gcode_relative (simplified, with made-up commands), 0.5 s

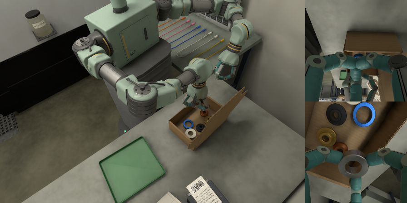R 431 42 116, 1 0 -100, -100 6 -1, 36, tips 0 -30 135, 21 11 132, -21 12 132. L 430 221 149, 0 -47 -88, 87 44 -23, 0, tips 0 7 132, 6 -3 133, -5 -3 133. Base. Camera 719 -405 869, -49 34 -80, 68 72 -12

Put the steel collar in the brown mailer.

T1 G91 G1 X2.9 Y-3.3 Z-40.0 A0.4 B0.3 C0.0 S21.4
